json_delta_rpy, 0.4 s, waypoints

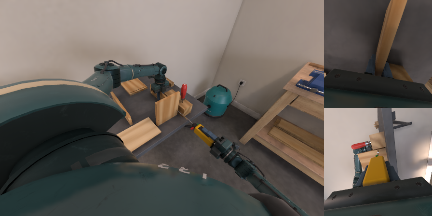R 454 114 47, 18 98 0, 0 0 -100, 42. L 521 476 29, 0 1 -100, 98 -18 0, 15. Base. Head 43 46. Camera 86 53 545, 51 48 -72, 68 -73 0

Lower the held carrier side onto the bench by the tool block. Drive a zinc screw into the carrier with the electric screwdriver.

{"right": {"position": {"x": 2.5, "y": 5.7, "z": -1.1}, "rotation": {"roll": 0.0, "pitch": 0.1, "yaw": 0.0}, "grip": 0.29}, "left": {"position": {"x": -0.6, "y": -0.7, "z": -13.0}, "rotation": {"roll": -0.3, "pitch": 0.4, "yaw": -0.1}, "grip": 0.00}, "base": {"forward": 0.1, "left": 0.0, "turn_left": 0.0}}
